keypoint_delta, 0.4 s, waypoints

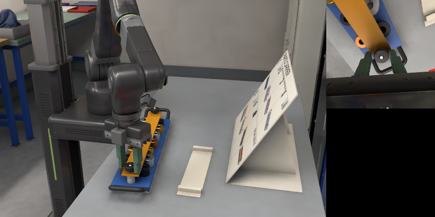R -92 513 860, 1 100 0, 84 -1 -54, 38. Base. Camera 584, -1 38 92, 100 1 0

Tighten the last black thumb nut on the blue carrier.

R500501500493499451506499549
